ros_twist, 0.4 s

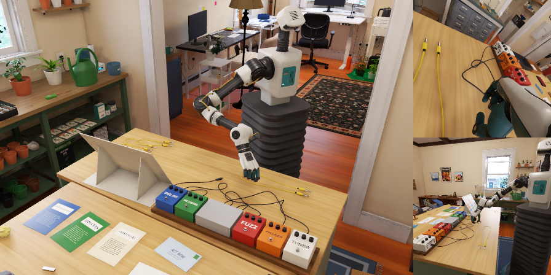R 390 -412 72, 0 0 -100, 100 -1 0, 11, tips 17 28 106, 18 66 108, 6 43 74, -10 41 66, -21 39 59. Base. Camera 1550 -1190 1051, -80 37 -48, 42 91 0

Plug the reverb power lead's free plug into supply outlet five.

twist: {linear: {x: 0.000, y: 0.000, z: 0.000}, angular: {x: 0.00, y: 0.00, z: 0.00}}
gripper: {position: 0.011}
thumb: {thumb_x: 0.000, thumb_y: 0.000, thumb_z: 0.000}
index: {index_x: 0.000, index_y: 0.000, index_z: 0.000}
middle: {middle_x: 0.000, middle_y: 0.000, middle_z: 0.000}
ring: {ring_x: 0.000, ring_y: 0.000, ring_z: 0.000}
little: {little_x: 0.000, little_y: 0.000, little_z: 0.000}
cmd_vel: {linear: {x: -0.156, y: -0.104}, angular: {z: 0.000}}
